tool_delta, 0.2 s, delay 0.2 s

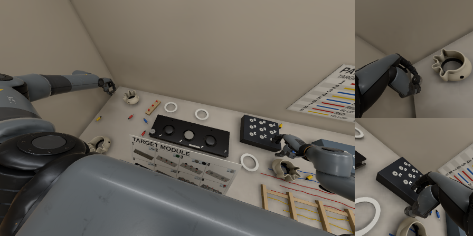R 500 582 196, -1 100 0, 27 0 96, 52, tips 17 12 124, 27 81 124, 6 81 125, -13 40 67. L -455 592 601, 0 100 1, -9 1 -100, 14, tips 16 -24 123, 25 -65 125, 6 -45 64, -13 -42 57. Base. Head 17 57. Camera 688, 0 84 54, 100 0 0

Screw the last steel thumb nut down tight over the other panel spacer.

R500500500500500500499t500500500i500500500m500500500r500500500 L562535490499500530486t503482496i499518494m500500500r500500500
